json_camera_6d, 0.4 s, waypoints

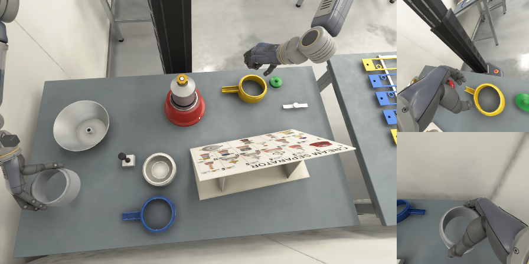R -445 166 636, 50 41 77, -24 91 -33, 96, tips 15 -19 120, 22 107 124, 4 107 124, -12 104 122, -27 98 105. L 211 -227 738, -2 32 95, 77 61 -19, 50, tips 15 -15 125, 23 -79 126, 7 -79 125, -10 -40 66, -22 -39 60. Base. Camera 791, 2 -33 -94
{"right": {"position": [-0.445, 0.166, 0.636], "rotation": [0.836, 0.016, -0.548, -0.235, 0.913, -0.333], "gripper": 0.096, "thumb": [0.015, -0.019, 0.120], "index": [0.022, 0.107, 0.124], "middle": [0.004, 0.107, 0.124], "ring": [-0.012, 0.104, 0.122], "little": [-0.027, 0.098, 0.105]}, "left": {"position": [0.211, -0.227, 0.738], "rotation": [0.638, -0.724, 0.261, 0.769, 0.610, -0.190], "gripper": 0.050, "thumb": [0.015, -0.015, 0.125], "index": [0.023, -0.079, 0.126], "middle": [0.007, -0.079, 0.125], "ring": [-0.010, -0.040, 0.066], "little": [-0.022, -0.039, 0.060]}, "base": [0.000, 0.000, 0.000]}

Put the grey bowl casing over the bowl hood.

{"right": {"position": [-0.380, 0.097, 0.601], "rotation": [0.857, -0.214, -0.469, 0.054, 0.942, -0.332], "gripper": 0.095, "thumb": [0.013, -0.006, 0.122], "index": [0.020, 0.090, 0.127], "middle": [0.004, 0.100, 0.125], "ring": [-0.012, 0.100, 0.123], "little": [-0.028, 0.101, 0.104]}, "left": {"position": [0.211, -0.227, 0.739], "rotation": [0.638, -0.724, 0.262, 0.769, 0.610, -0.189], "gripper": 0.050, "thumb": [0.015, -0.015, 0.125], "index": [0.023, -0.080, 0.126], "middle": [0.007, -0.079, 0.125], "ring": [-0.010, -0.040, 0.065], "little": [-0.021, -0.039, 0.060]}, "base": [0.000, 0.000, 0.000]}
